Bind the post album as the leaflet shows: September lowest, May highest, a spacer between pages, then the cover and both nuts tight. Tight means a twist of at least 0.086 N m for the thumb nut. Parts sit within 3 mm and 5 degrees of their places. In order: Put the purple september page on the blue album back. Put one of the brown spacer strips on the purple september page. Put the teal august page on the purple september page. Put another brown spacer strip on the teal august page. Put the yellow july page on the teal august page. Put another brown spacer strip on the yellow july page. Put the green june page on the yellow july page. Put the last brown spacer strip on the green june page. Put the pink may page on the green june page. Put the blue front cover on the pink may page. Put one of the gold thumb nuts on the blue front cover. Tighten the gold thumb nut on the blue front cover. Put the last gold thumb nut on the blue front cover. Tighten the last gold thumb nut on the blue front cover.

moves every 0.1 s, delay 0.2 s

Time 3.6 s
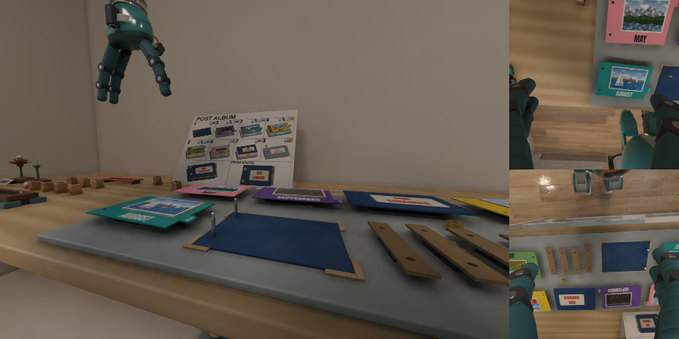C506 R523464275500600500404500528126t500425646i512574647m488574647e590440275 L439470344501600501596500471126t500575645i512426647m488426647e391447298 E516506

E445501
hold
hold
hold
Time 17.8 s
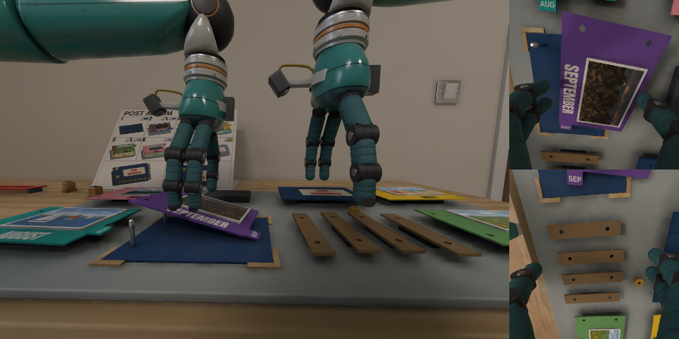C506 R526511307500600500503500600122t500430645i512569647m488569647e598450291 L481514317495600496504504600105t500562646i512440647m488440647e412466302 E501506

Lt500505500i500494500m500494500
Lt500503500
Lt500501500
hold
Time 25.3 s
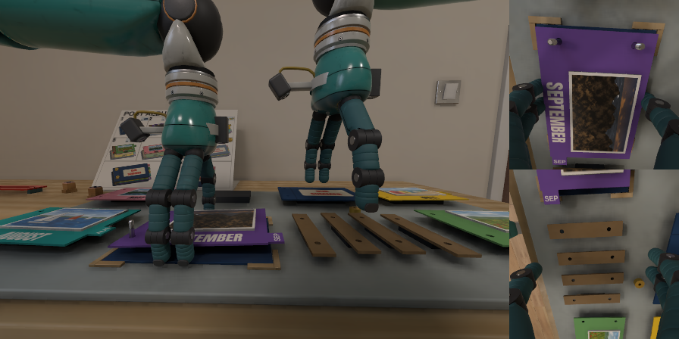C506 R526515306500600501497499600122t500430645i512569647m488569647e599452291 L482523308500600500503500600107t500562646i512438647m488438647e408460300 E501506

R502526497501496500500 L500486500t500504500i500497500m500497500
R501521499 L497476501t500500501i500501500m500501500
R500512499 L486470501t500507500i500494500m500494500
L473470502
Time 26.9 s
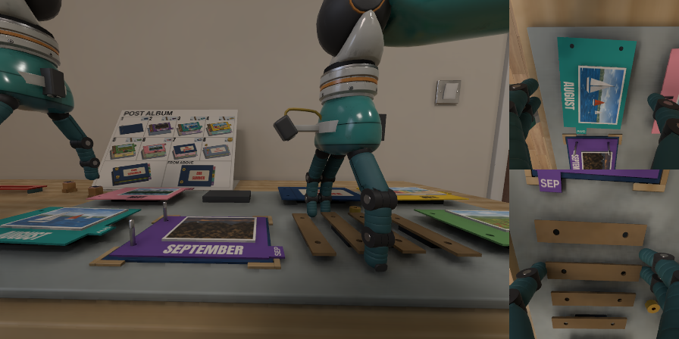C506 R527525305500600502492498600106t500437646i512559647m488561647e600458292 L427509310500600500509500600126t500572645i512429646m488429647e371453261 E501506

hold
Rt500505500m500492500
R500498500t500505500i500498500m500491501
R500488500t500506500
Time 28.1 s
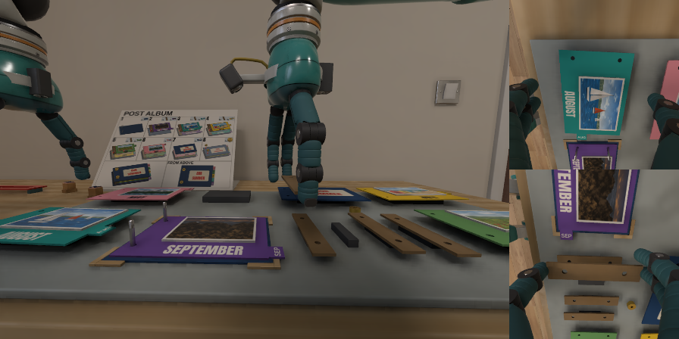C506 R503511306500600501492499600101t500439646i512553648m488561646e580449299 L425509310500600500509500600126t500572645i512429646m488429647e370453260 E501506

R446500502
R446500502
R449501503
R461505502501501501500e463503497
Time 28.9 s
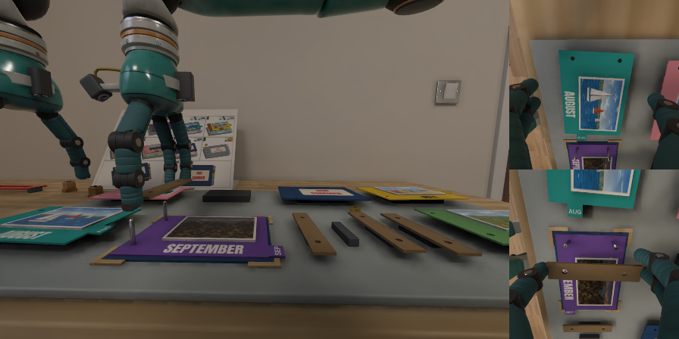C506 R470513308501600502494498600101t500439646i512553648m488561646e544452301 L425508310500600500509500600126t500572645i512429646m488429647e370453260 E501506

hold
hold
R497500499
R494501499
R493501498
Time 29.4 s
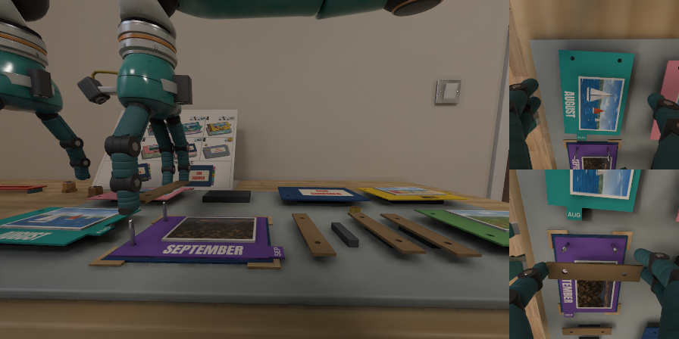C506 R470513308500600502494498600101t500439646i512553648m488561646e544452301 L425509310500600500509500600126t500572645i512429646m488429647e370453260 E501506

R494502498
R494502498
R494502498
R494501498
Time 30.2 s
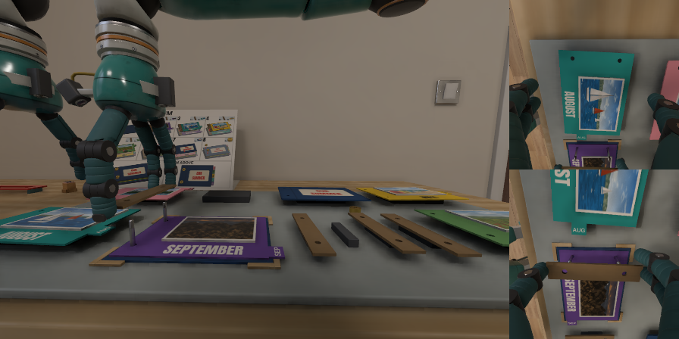C506 R464514307500600502494498600101t500439646i512553648m488561646e539453300 L425509310500600500509500600126t500572645i512429646m488429647e370453260 E501506

R500504499
R500505500
R500506500
R500505500
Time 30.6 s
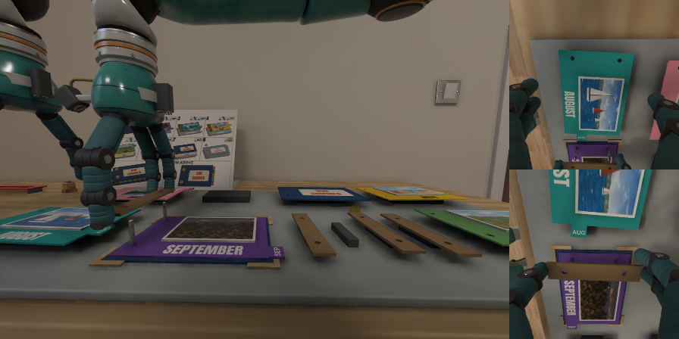C506 R464517306500600502494498600101t500439646i512553648m488561646e539454300 L425509310500600500509500600126t500572645i512429646m488429647e370453260 E501506

R500503500
R500502500
hold
hold
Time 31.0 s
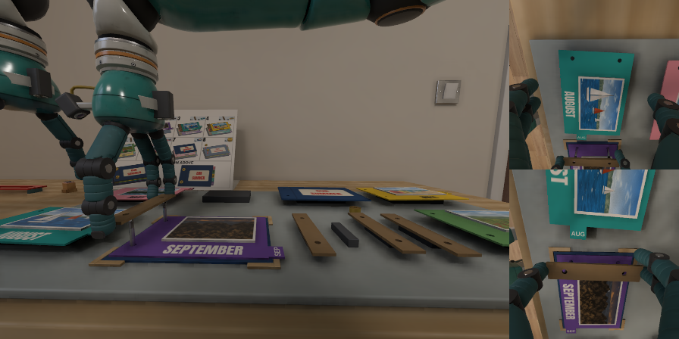C506 R464518306500600502494498600101t500439646i512553648m488561646e539455301 L425509310500600500509500600126t500572645i512429646m488429647e370453260 E501506

hold
R501500501500499500500
R502500501
R503500500500499500500
R502500500500498500500
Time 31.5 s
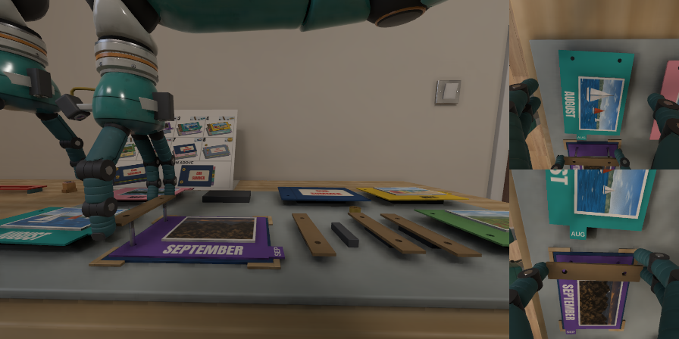C506 R465519307500600502493498600101t500439646i512553648m488561646e539455301 L425509310500600500509500600126t500572645i512429646m488429647e370453260 E501506

R501500500
R501500500
R501503500
R500506500t500505501m500490502
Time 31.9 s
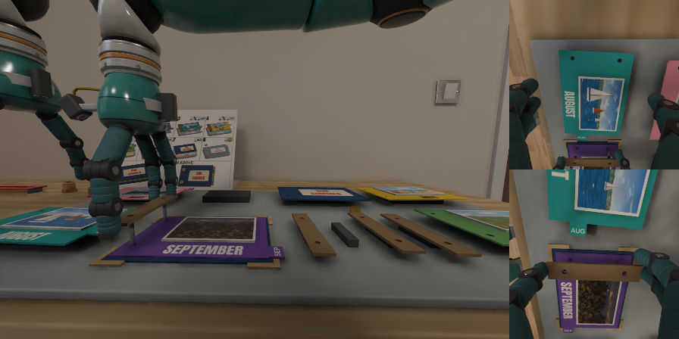C506 R465519306500600502491498600101t500439646i512553648m488561646e540455301 L425509310500600500509500600126t500572645i512429646m488429647e370453260 E501506

R500506500
R500504500
hold
hold
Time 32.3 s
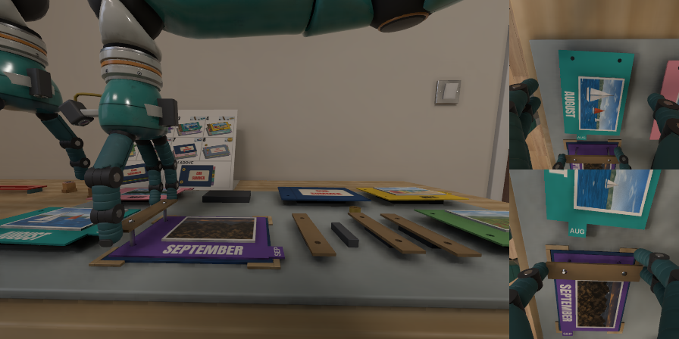C506 R466521306500600502491498600102t500438646i512553648m488561647e540456301 L425509310500600500509500600126t500572645i512429646m488429647e370453260 E501506

hold
R500503500499500500500t500508501i500498500m500489501
R500506500t500509501i500497500
R500508500499500500500t500510501i500496500m500487501
R500507500499500500500t500508501i500498500m500490501
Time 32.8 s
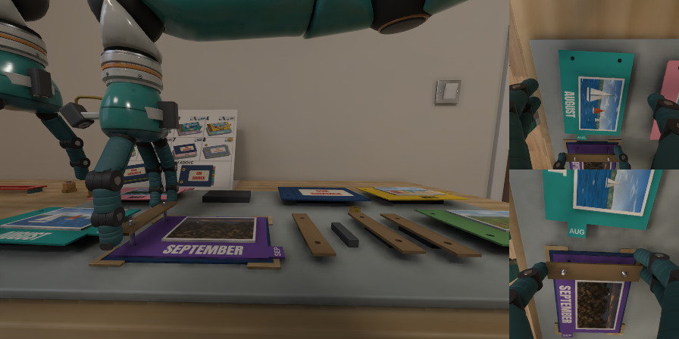C506 R466522306500600501491499600101t500439646i512552648m488561647e540457301 L425509310500600500509500600126t500572645i512429646m488429647e370453260 E501506

R500505500t500502501i500501500m500496501
Rt500499500i500503500m500501500
R500499500t500497500i500505500m500502500
R500495500t500496500i500505500m500503500 L501501500
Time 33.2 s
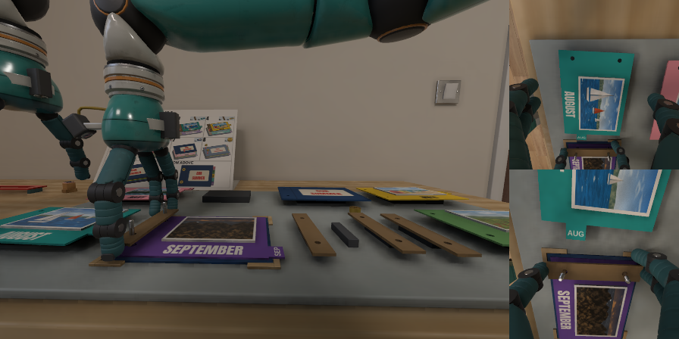C506 R466524306500600500491500600101t500438646i512551648m488561646e540459302 L425509310500600500509500600126t500572645i512429646m488429647e370453260 E501506

R500485500t500495500i500506500m500504500 L506507500499500502500
R504475500t500498500i500507500m500502501e504484498 L511514501498500503500
R518472500500501500500t500495500i500512499m500505500e518481500 L514522501498500503500
R533475499500502500500i500510499m500503500e533483502 L514527500498500503500e510507520
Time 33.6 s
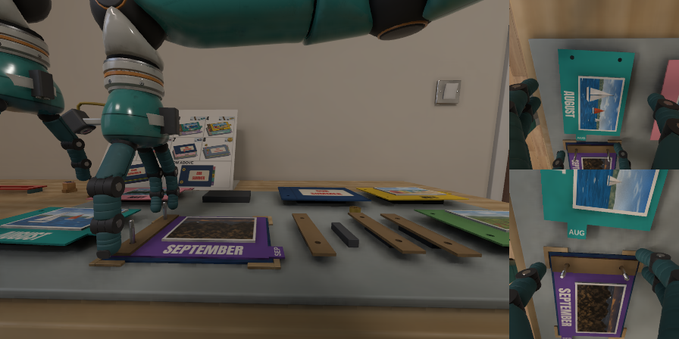C506 R466520306500600500491500600111t500433646i512557648m488566646e541455301 L427511310498600499509501600126t500572645i512429646m488429647e372454264 E501506

R544485499499502500500t500497500i500507499e544490503 L510526500e507506514
R550494499499502500500e549495502 L504520500500500501500e504504507
R552501499499503499500e551500500 L500513499
R552501499500503499500e550499496
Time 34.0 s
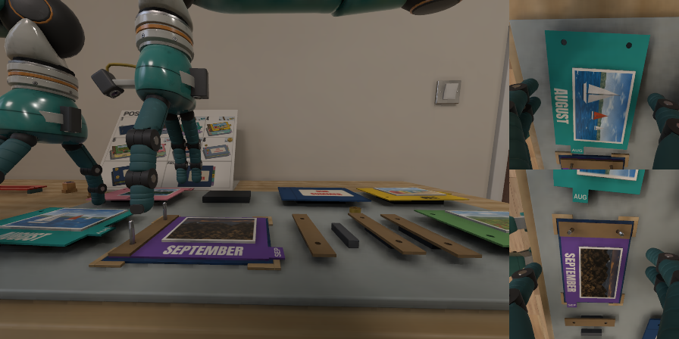C506 R483511306500600500494500600122t500429646i512568647m488569646e558450302 L432522311494600496509504600126t500572645i512429646m488429647e374457270 E501506

R552500499500502500500i500501500
R552501499499502500500
R552500499499502499500
R551500499500502499500
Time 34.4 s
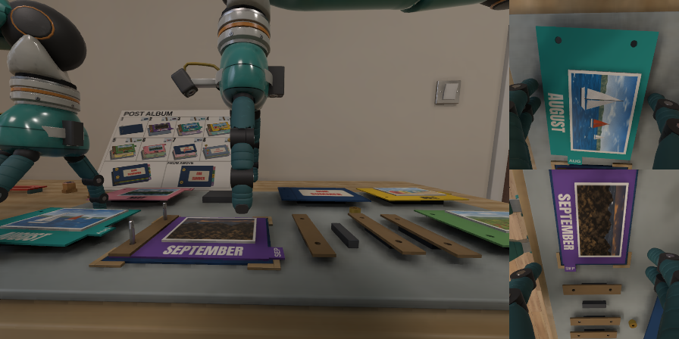C506 R503512305499600500497500600123t500429646i512569647m488569646e581451299 L432523311495600497509503600126t500572645i512429646m488429647e374457269 E501506

R551500499500503500500
R550500499e545499474
R543500499499502499500e536498476
R532500500e526499481
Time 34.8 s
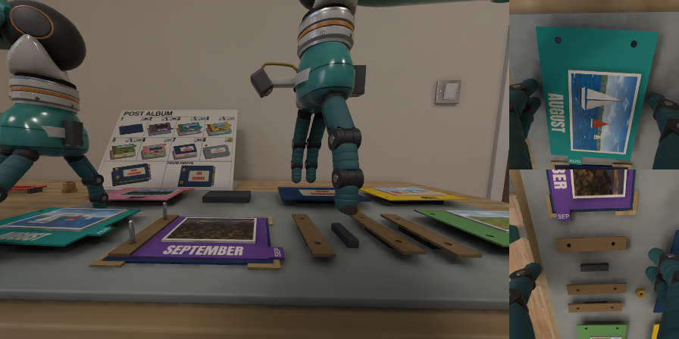C506 R526512305499600500501500600123t500429646i512569647m488569646e602451289 L432523311495600497509503600126t500572645i512429646m488429647e374457269 E501506

R517500500
R506501500
hold
hold
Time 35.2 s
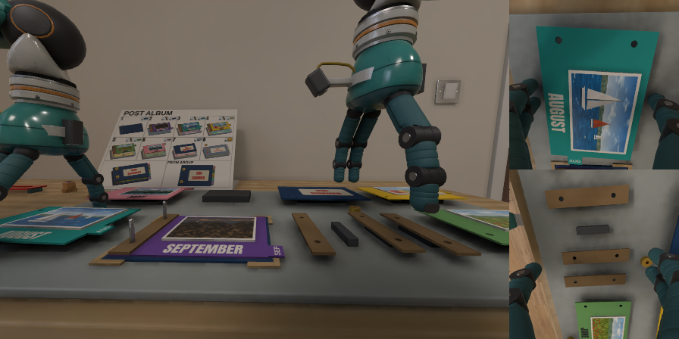C506 R537511304500600500502500600123t500429646i512569647m488569646e609451284 L432523311495600497509503600126t500572645i512429646m488429647e374456269 E501506

Lt500495500i500505500m500504500
Lt500487500i500513500m500512500
Li500512500m500512500
Lt500493501i500500501m500499500
Li500501501m500500501
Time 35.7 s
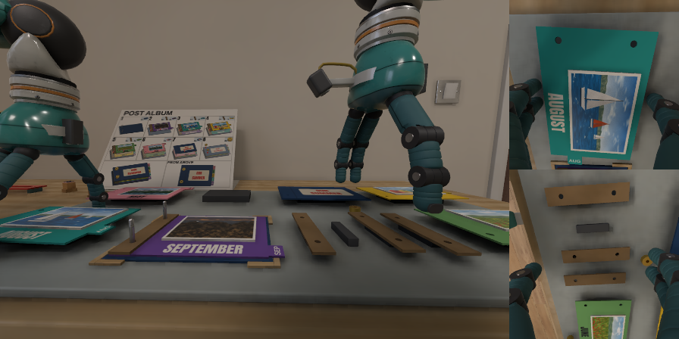C506 R537511304500600500502500600123t500429646i512569647m488569646e609451284 L432523311495600497509503600111t500566645i512438647m488437647e374456269 E501506

Lt500495502i500505501m500504501
L500501500t500493502i500508501m500508501
Lt500493502i500506501m500505501
Lt500490501i500507500m500505500
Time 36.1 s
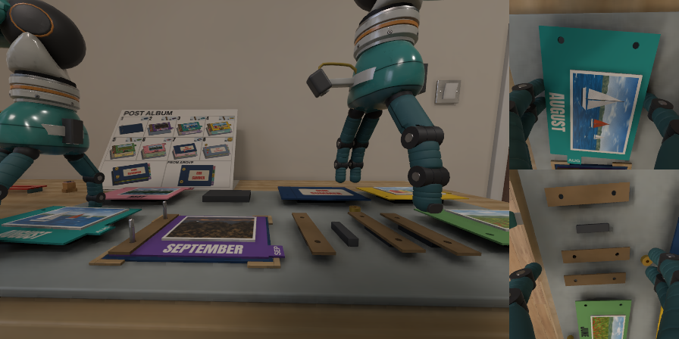C506 R537511304500600500502500600123t500429646i512569647m488569646e609451284 L432523311495600498509503600106t500563646i512440647m488440647e374456269 E501506

hold
hold
Lt500491501i500507501m500506501
hold
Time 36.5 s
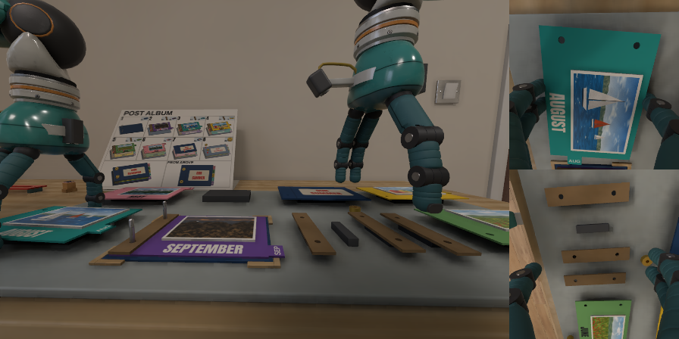C506 R537511304500600500502500600123t500429646i512569647m488569646e609451284 L432523311495600497509503600105t500562646i512440647m488440647e374456269 E501506

hold
L500489500
L502478499
L514472497
L529473494500499500500
L542483490499498501500
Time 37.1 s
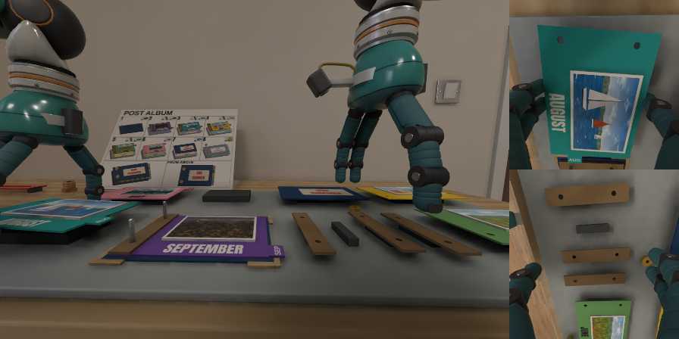C506 R537511304500600500502500600123t500429646i512569647m488569646e609451284 L433517310495600497509503600105t500562646i512440647m488440647e375454270 E501506

L549494488499497501500
L551500487500497500500e532497534
L552500487
L551500487500498500500
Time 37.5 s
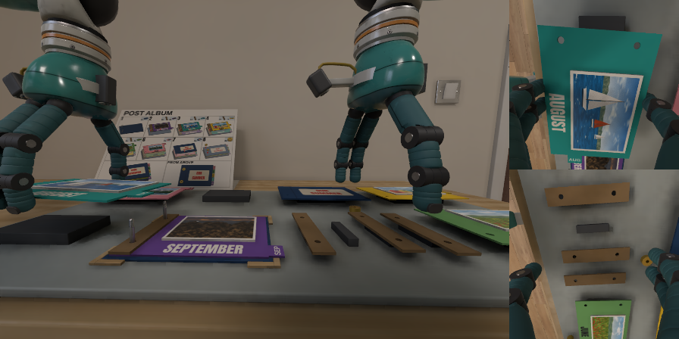C506 R537511304501600500502500600123t500429646i512569647m488569646e609451284 L454511305494600496505504600105t500562646i512440647m488440647e387453283 E501506

L549502488500497500500
L537506491
L523510494500499499500
L510508497
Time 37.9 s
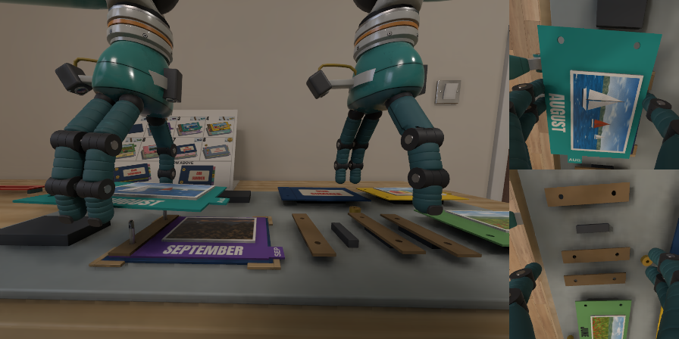C506 R537512304500600499502501600123t500429646i512569647m488569646e609451284 L473512300494600497502504600105t500562646i512440647m488440647e403454296 E501506

L503503499
hold
hold
L503501505
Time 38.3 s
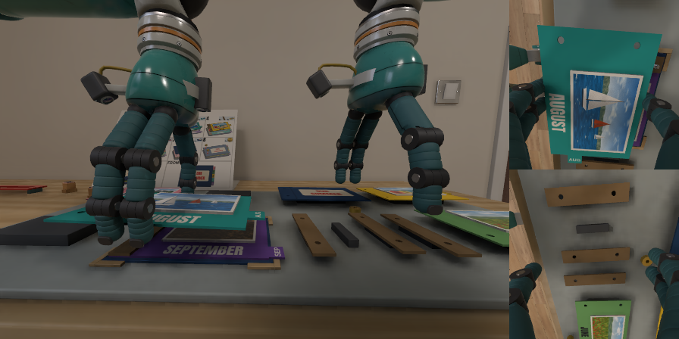C506 R537512304500600500502500600123t500429646i512569647m488569646e609451284 L477514299494600496501504600105t500562646i512440647m488440647e406455297 E501506

L506503510e506499504
L509504514
L510504516
L509503514
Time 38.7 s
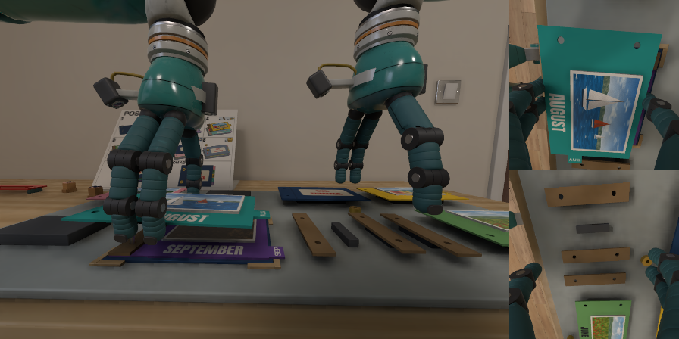C506 R537511304500600500502500600123t500429646i512569647m488569646e609451284 L479515303494600496501504600105t500562646i512440647m488440647e408455299 E501506

L506503511
L503503506
L501504501
L500504500
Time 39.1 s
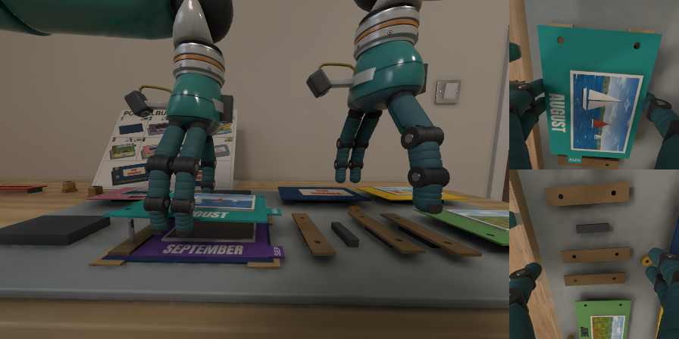C506 R537511304500600500502500600123t500429646i512569647m488569646e609451284 L482517307494600496501504600105t500562646i512440647m488440647e411456300 E501506

L500505500
L500505500
L500505500
L500505500501500499500
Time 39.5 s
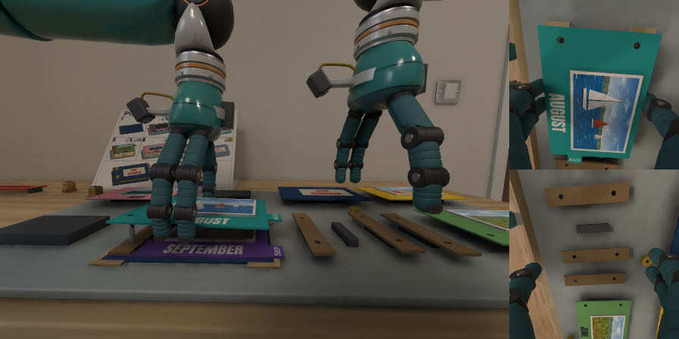C506 R537511304500600500502500600123t500429646i512569647m488569646e609451284 L482519307495600496501504600105t500562646i512440647m488440647e411458301 E501506

L500505499501500498500
L499505499502500498500
L500505500502500497500
L500505500502500497500
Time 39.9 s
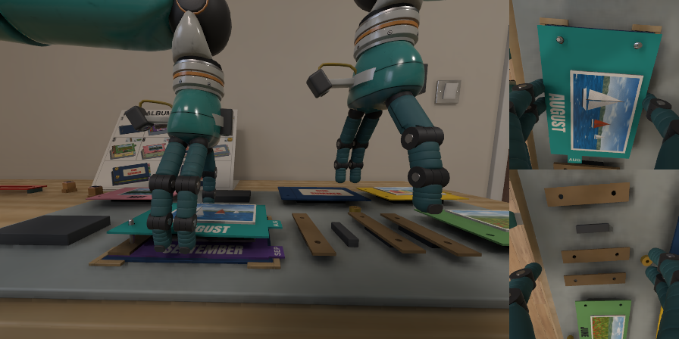C506 R537511304500600500502500600123t500429646i512569647m488569646e609451284 L482521307497600498501502600105t500562646i512440647m488440647e410459300 E501506

L499505500
L500503500501500499500
hold
hold
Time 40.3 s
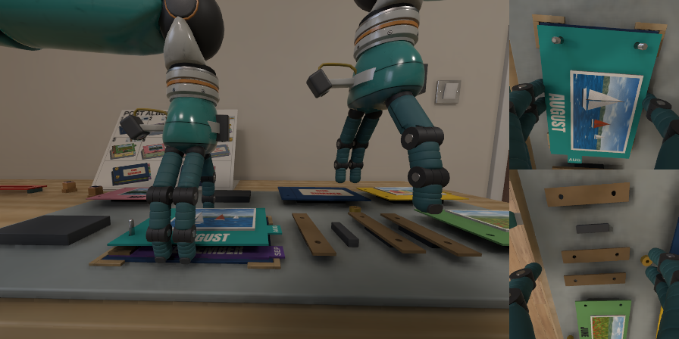C506 R537511304500600500502500600123t500429646i512569647m488569646e609451284 L482523307500600500501500600105t500562646i512440647m488440647e408460300 E501506

hold
R500505500501497500500 L500501500t500496501i500504501m500503501
R501512500501494500500 Lt500499500i500500501m500500501
R501520500501493500500 L500499500t500502500i500499500m500499500
R501525500501493500500 L500495500t500503500i500498500m500498500
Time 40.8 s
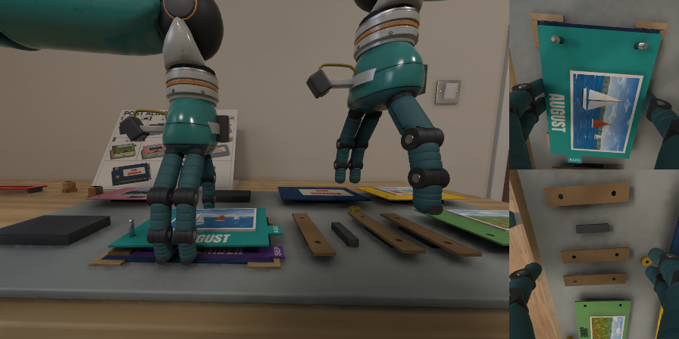C506 R537514304500600501498500600123t500429646i512569647m488569646e609452284 L482523307500600500501500600106t500562646i512439647m488439647e408460300 E501506

R501524501 L499486500t500504500i500497500m500496500
R501521500 L498476502t500499500i500499500m500499500
R500512500 L489470510t500507500i500492500m500492500e491483493
L478471519m500494500e485484488
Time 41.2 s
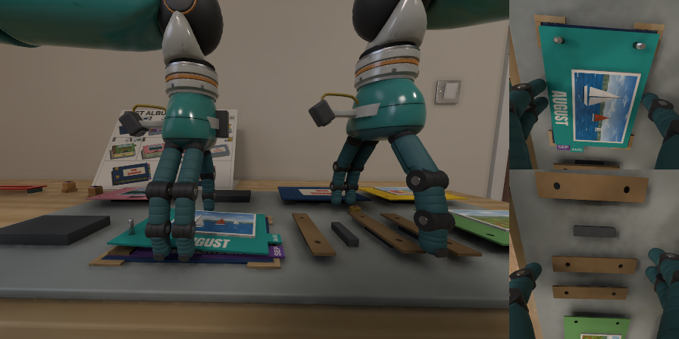C506 R538523305500600501492499600123t500429646i512569647m488569646e609457285 L482519307500600500501500600113t500566646i512437647m488436647e408457299 E501506

R500500500 L469482526i500494500
L464494531
L461500533
L461500533
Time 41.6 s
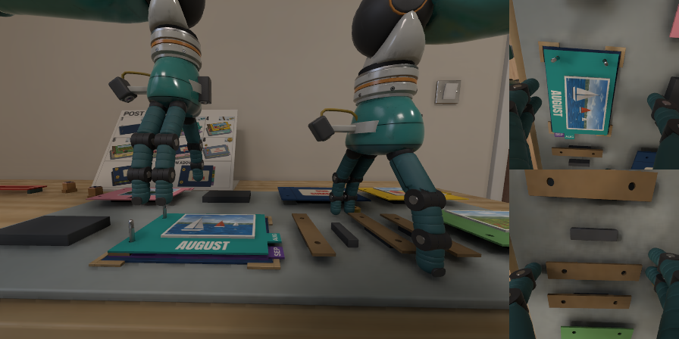C506 R538525304500600501492499600123t500429646i512569647m488569646e610458285 L471509316500600500501500600126t500572645i512429647m488429647e399454294 E501506

R500500500500499500500 L462500533
Rt500505500i500496500m500495500 L462500533e489499491
Rt500512500i500488500m500488500 L461499533
Rt500512500m500488500 L461499533
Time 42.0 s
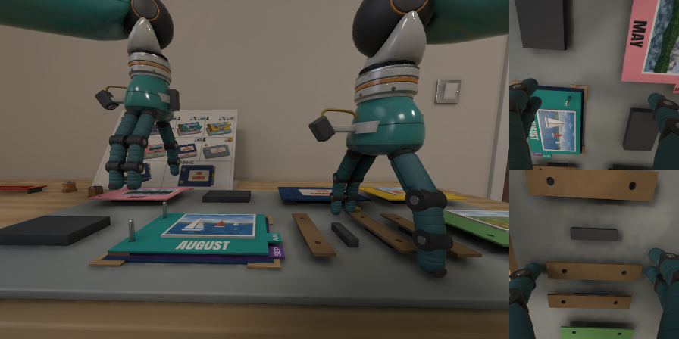C506 R538525304500600501491499600120t500431646i512568647m488568647e610458285 L453509332500600500501500600126t500573645i512429647m488429647e392456289 E501506

Rt500509500i500489500m500495500 L461500532
Rt500497501i500502500m500498501 L463500531
Rt500499502i500501501m500494502 L469500527
Rt500501502m500493502 L477500520
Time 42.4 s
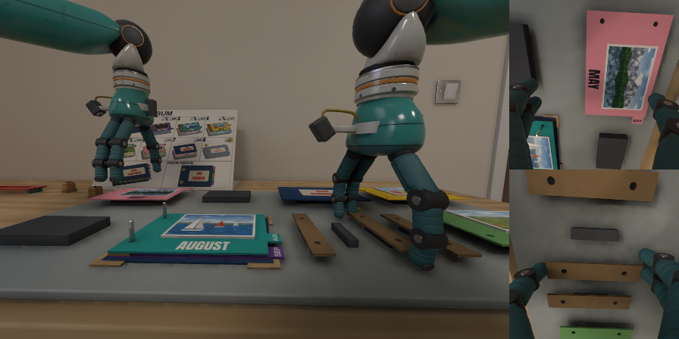C506 R538525304500600501491499600104t500438646i512556647m488562646e610458285 L436509346500600500501500600126t500573645i512429647m488429647e390457288 E501506

Rt500507501i500496501m500493501 L487500511
Ri500496500
hold
Rm500492500
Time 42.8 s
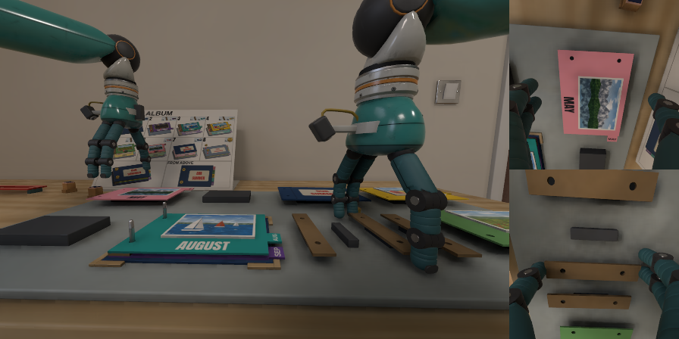C506 R538525304500600501491499600104t500437647i512557648m488560647e610458285 L429509352500600500501500600126t500573645i512429647m488429647e391458289 E501506

R500498500i500499500
R500488500t500506500i500499500m500491501
R497477500
R485472500
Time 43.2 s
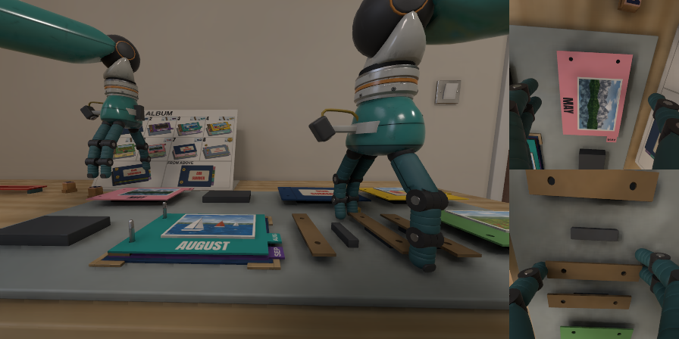C506 R538523304500600501491499600103t500438646i512554648m488560646e610457285 L429509352500600500501500600126t500573645i512429647m488429647e391458288 E501506

R471474500
R458483501e463489522
R449494501e454492525
R446500501
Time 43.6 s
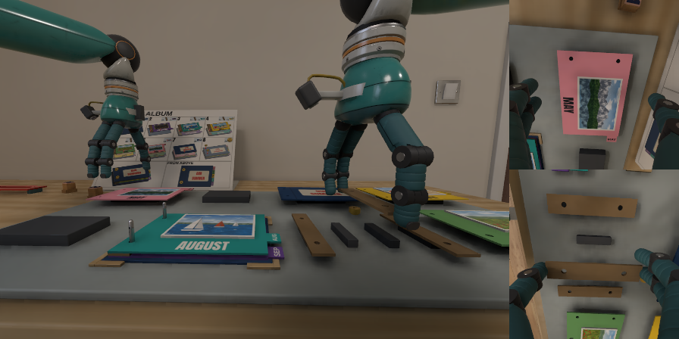C506 R529513305500600501491499600102t500438646i512554648m488560646e600452290 L429509352500600500501500600126t500573645i512429647m488429647e391458289 E501506

R446501501
R447500501
R447500501 L500500500
R447500501
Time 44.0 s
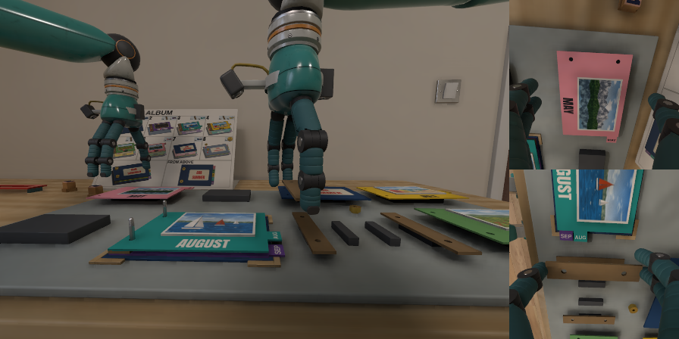C506 R506512305501600501491499600102t500438646i512554648m488560646e577451300 L429508352500600500501500600126t500573645i512429647m488429647e391458289 E501506

R447500501e449499504
R447500501e449498500
R450501501501499501500e451500498
R462505501
